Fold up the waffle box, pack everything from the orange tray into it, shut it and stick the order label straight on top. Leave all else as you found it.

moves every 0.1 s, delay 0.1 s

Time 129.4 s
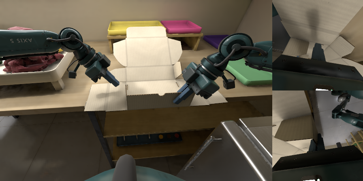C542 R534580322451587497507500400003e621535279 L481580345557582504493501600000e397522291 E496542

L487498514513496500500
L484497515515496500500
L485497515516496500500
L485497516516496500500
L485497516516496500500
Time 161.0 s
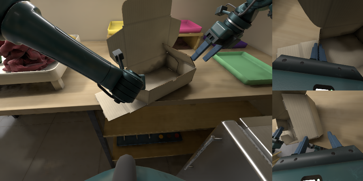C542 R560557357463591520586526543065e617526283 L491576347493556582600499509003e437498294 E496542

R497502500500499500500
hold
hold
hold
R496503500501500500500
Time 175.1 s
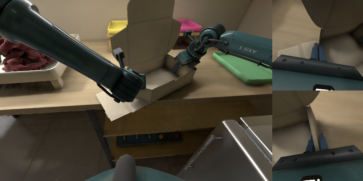C542 R548582377473586543585500553016e609538295 L491575347494556582600500507002e437497294 E496542

R500506500
hold
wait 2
R500506500
R500507500
R500508501
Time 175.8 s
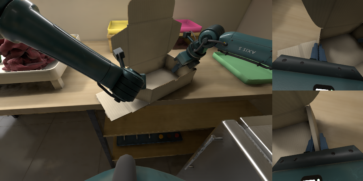C542 R548583377473587542585500553016e609538295 L491575347494556582600500507002e437497294 E496542

R500509501
hold
R500509501
hold
hold
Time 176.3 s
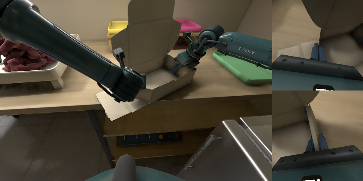C542 R548583377474587542585500553016e608538295 L491575348494556582600500507002e437497294 E496542

hold
hold
hold
hold
R501509501500500500493
hold
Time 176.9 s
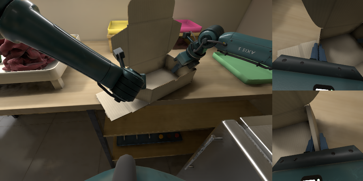C542 R548583377474587542585500553016e608538295 L491575348494556582600500507002e437497294 E496542

hold
R501508502501500501500
hold
R500508501
R500508501501500501497
R500508501501500501497
R500508501501500501497
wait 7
R500506501501500501495 L499502501500500501514
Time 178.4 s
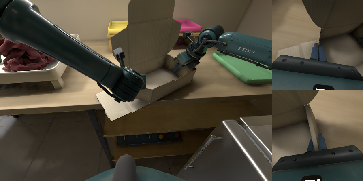C542 R548583377474587542585500553009e608538295 L491575348494556582600500507002e437497294 E496542

R500505501 L500501501
R500503501 L500496500
R500502501 L500490499
L500486498
L500485497
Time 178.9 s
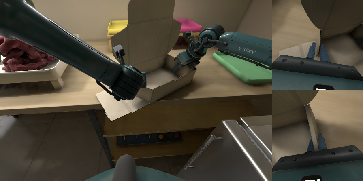C542 R548583377474587542585500553009e608538295 L492572346494557582600500507016e436495292 E496542

L500484497
L501483496500499500504
L501482495
L500484495
L500490497
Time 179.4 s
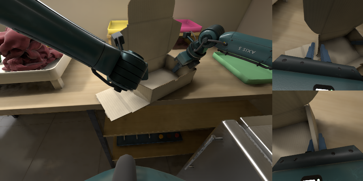C542 R548583377474587542585500553009e608538295 L492563344493556582600500508020e434491289 E496542

hold
hold
hold
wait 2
R503501499501502500500e504497496 L498501494499500500503
R507500496501503500500 L496501488499499500506
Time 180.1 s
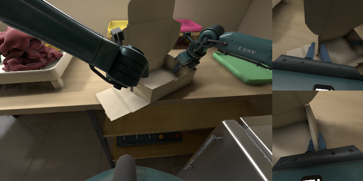C542 R548583377474587542585500552009e609537295 L491562342493557582600501508023e433489287 E496542

R510500493501504500500 L495500485498499499500
R511500493501504500500 L495500485497499499504
R511500492501504501500 L495500486498499500500
R512500491500504500500 L495501486498499500503
R513500490500505500500 L495501486497498500500
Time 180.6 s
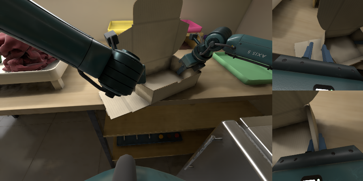C542 R553583373477587544589500546009e613537291 L489562335492560580600500510033e431488286 E496542

R513500490500505500500 L495501486498498500503
R514500489501505500500 L495500486498499500500
R514500489501506500500 L495500486498499500504
R514500488500506500500 L495500486497498500500
R514501488500506500500 L496501486497498500503
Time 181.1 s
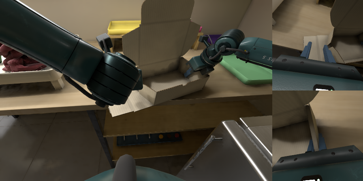C542 R562583366483587547594500535009e619538283 L486562327490564577599500513040e429486283 E496542

R514500488500505500500 L496500486e498495494
R514500489500505500500 L495500486498499500503
R514500489500506500500 L495501486497499499500
R513500489500506500500 L495501486497498499504
R512500489501505500500 L495500485498498500500
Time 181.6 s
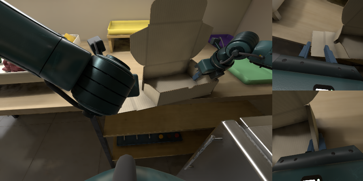C542 R569583360488587548597500524009e624538276 L483562319489567573599500515050e427484281 E496542

R512500490501504500500 L495500486498499500500
R510501491500504500500 L497500492
R508501492500504500500
R508502493500504500500
R507502495501503500500
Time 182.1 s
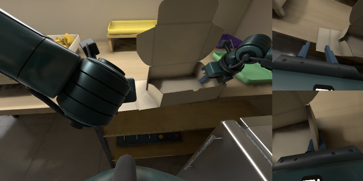C542 R574583355492587549599500516009e627539270 L482562315488568572599500516050e426483280 E496542

R504503497
hold
hold
L506506510497500498500
L511511521495500497500
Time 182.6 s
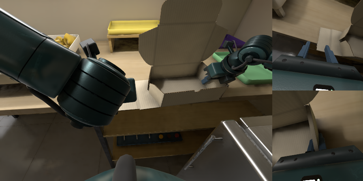C542 R575583354493587549599500515009e627539269 L483563317489570571599499516050e426485281 E496542

L512513526494501496500e501512514
L512513525494501496500
L512513524495501495500
L513513525495501495500
L513512525495501496500
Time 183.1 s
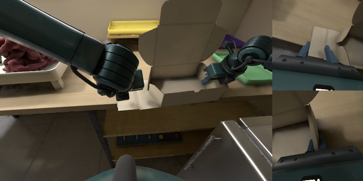C542 R575584354493587549599500515009e627539269 L490571330496577563599493515050e426493289 E496542

L513513523494501496500
L511512517495501496500
L509512511496501497500
L508512508496501498500
L509512508496500498500
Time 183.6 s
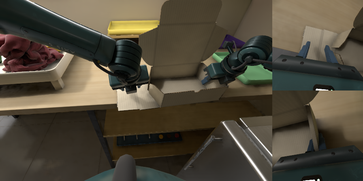C542 R575583354493587549599500515009e627539269 L495577339501583556598489515050e428499294 E496542

L509511508496500497500
L509510507496501497500
L510507505
L511503503
L512501502
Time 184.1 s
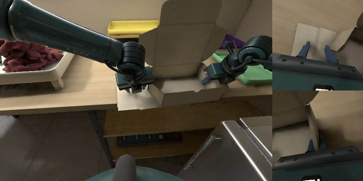C542 R575583354493587549599500515009e627539269 L501582342504586551598486515050e431505298 E496542

L512501502
L513501502
L514501502
L515500503
L515500503
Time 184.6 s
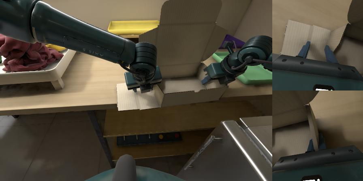C542 R575583354493587549599500515009e627539269 L507583343504586551598487515050e437506299 E496542

L515500502
L515500502e516500500
L515500502
L513500502
L501499500
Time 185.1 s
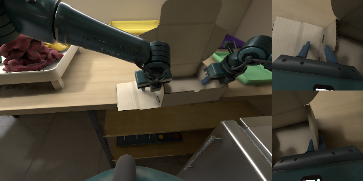C542 R575583354493587549599500515009e627539269 L516582344504586551598487515050e446507300 E496542

L488499498
L482499497
L483499497
L483498497
L482498496
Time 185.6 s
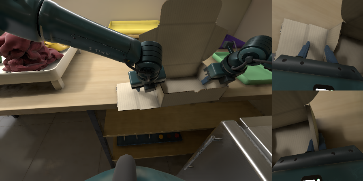C542 R575583354493587549599500515009e627539269 L508582343504586551598486515050e438505299 E496542

L482495493501499502500
L482491489503499503500
L483489488504500503500
L483489488504500503500
L483489488504499503500
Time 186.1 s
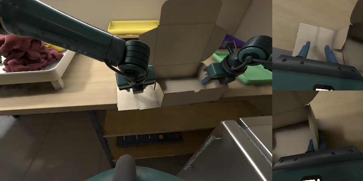C542 R575583354493587549599500515009e627539269 L498577337501583556598489514050e430500295 E496542

L484490489504499503500
L490494493
hold
hold
hold
hold
